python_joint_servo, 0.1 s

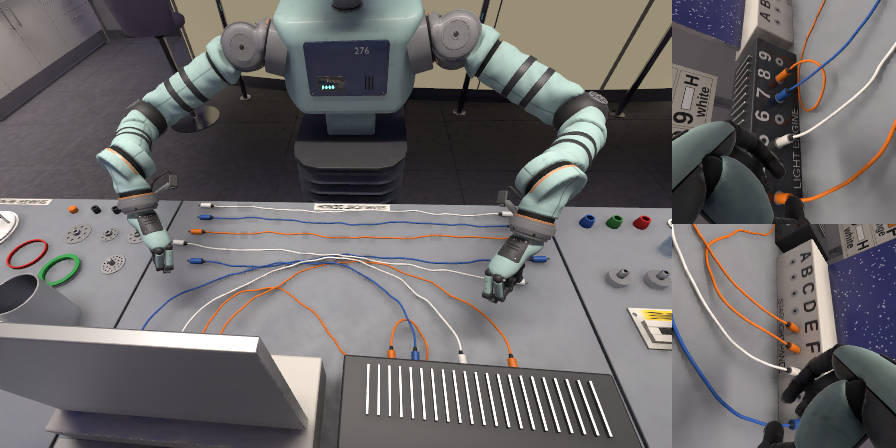R joints 29 63 -14 107 83 -78 2, 523 -348 107, 23 -28 -93, 72 70 -3, 11, tips 14 23 90, 14 56 92, 5 36 62. L joints 42 64 -31 102 82 -71 4, 553 296 105, 25 26 -93, -67 74 3, 10, tips 14 -23 91, 14 -56 91, 5 -36 62. Torso joints 272. Base. Camera 857 60 634, -65 -10 -75, -8 99 -6
right.servo_j([0.501, 1.101, -0.245, 1.859, 1.441, -1.362, 0.029])
right.gripper.move(0.011)
right.move_thumb(0.014, 0.023, 0.090)
right.move_index(0.014, 0.056, 0.092)
right.move_middle(0.005, 0.036, 0.062)
left.servo_j([0.740, 1.117, -0.545, 1.786, 1.425, -1.235, 0.063])
left.gripper.move(0.010)
left.move_thumb(0.014, -0.023, 0.091)
left.move_index(0.014, -0.056, 0.091)
left.move_middle(0.005, -0.036, 0.062)
torso.move(0.272)
base.move(0.000, 0.000, 0.000)

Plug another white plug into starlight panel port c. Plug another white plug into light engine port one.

right.servo_j([0.398, 1.119, -0.215, 1.973, 1.297, -1.387, 0.258])
right.move_middle(0.005, 0.037, 0.062)
left.servo_j([0.673, 1.150, -0.541, 1.869, 1.290, -1.249, 0.272])
left.gripper.move(0.011)
left.move_middle(0.005, -0.036, 0.063)
torso.move(0.273)
